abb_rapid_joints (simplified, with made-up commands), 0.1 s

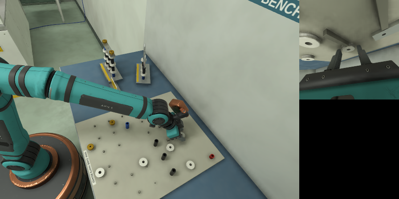R joints 38 11 99 0 30 0, 716 -511 28, 49 -39 -78, 61 79 0, 45. Base. Camera 304 -654 701, 48 45 -75, 76 -64 10
MoveAbsJ [37.9,11.0,99.4,-0.3,30.5,0.1], v10, fine, tool0;
g_MoveTo 44.7;
Set_base [0.0,0.0,0.0];

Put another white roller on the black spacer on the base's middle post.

MoveAbsJ [37.9,11.1,99.6,-0.3,30.3,0.1], v20, fine, tool0;
Set_base [-0.1,-0.2,0.0];
